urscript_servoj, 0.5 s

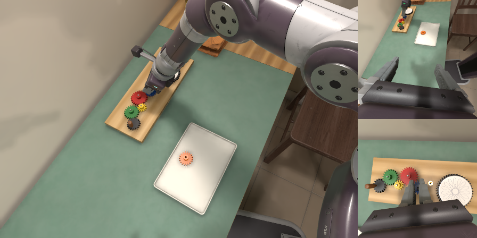R joints 32 79 3 71 83 14 70, 570 -446 886, 48 -2 -88, -3 -100 0, 14. L joints 15 47 -3 119 66 52 0, 430 122 1087, 7 -73 -68, -95 16 -27, 94. Torso joints 864. Base. Camera 349 -54 1542, 13 -41 -90, -98 -22 -5
servoj([0.5612, 1.3751, 0.0476, 1.2404, 1.4491, 0.2437, 1.2230]) # right
rq_move(217) # right
servoj([0.2688, 0.8189, -0.0602, 2.0771, 1.1490, 0.9153, 0.0086]) # left
rq_move(0) # left
set_torso([0.864])
set_base([0.000, 0.000, 0.0000])

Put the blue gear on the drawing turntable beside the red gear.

servoj([0.5608, 1.4118, 0.0496, 1.2024, 1.4564, 0.2438, 1.2161]) # right
rq_move(255) # right
servoj([0.2691, 0.8196, -0.0605, 2.0761, 1.1483, 0.9157, 0.0093]) # left
set_base([0.000, 0.000, -0.0001])
